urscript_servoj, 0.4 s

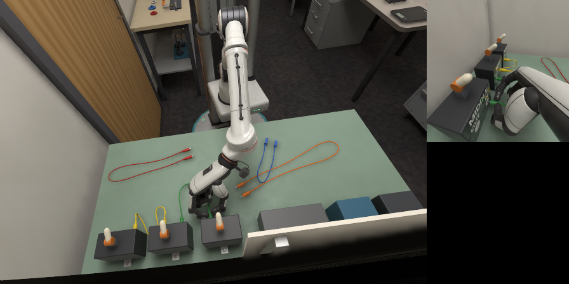R joints 15 22 95 -71 50 123, 726 -306 32, 56 -11 -82, -20 -98 0, 0, tips 23 53 154, 31 78 159, 10 64 89, -14 61 80, -31 59 73. Torso joints 287. Base. Camera 927 -282 748, -56 8 -82, 27 96 -9
servoj([0.2628, 0.3835, 1.6651, -1.2347, 0.8641, 2.1485])
rq_move(255)
set_thumb([0.023, 0.053, 0.154])
set_index([0.031, 0.078, 0.159])
set_middle([0.010, 0.064, 0.089])
set_ring([-0.014, 0.061, 0.080])
set_little([-0.031, 0.059, 0.073])
set_torso([0.287])
set_base([0.000, 0.000, 0.0000])

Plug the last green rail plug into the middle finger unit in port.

servoj([0.2576, 0.4013, 1.6390, -1.2300, 0.8706, 2.1375])
rq_move(254)
set_thumb([0.028, 0.068, 0.146])
set_index([0.030, 0.061, 0.148])
set_ring([-0.014, 0.062, 0.079])
set_little([-0.031, 0.059, 0.072])
set_base([0.000, 0.000, 0.0005])
